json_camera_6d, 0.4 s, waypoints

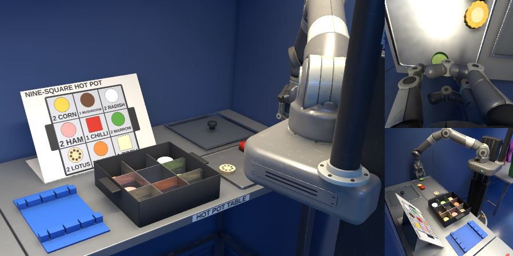R 379 -3 1730, -4 92 39, -62 -33 71, 61, tips 0 -71 184, 30 -26 124, 0 14 189, -30 -26 125. Base. Camera 725, 3 -92 -38
{"arm": {"position": [0.379, -0.003, 1.730], "rotation": [-0.783, 0.217, -0.583, -0.621, -0.328, 0.712], "gripper": 0.061, "thumb": [0.000, -0.071, 0.184], "index": [0.030, -0.026, 0.124], "middle": [0.000, 0.014, 0.189], "ring": [-0.030, -0.026, 0.125]}, "base": [0.000, 0.000, 0.000]}

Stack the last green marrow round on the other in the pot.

{"arm": {"position": [0.375, 0.030, 1.741], "rotation": [-0.783, 0.219, -0.582, -0.621, -0.329, 0.711], "gripper": 0.056, "thumb": [0.000, -0.064, 0.186], "index": [0.030, -0.026, 0.124], "middle": [0.000, 0.014, 0.189], "ring": [-0.030, -0.026, 0.125]}, "base": [0.000, 0.000, 0.000]}
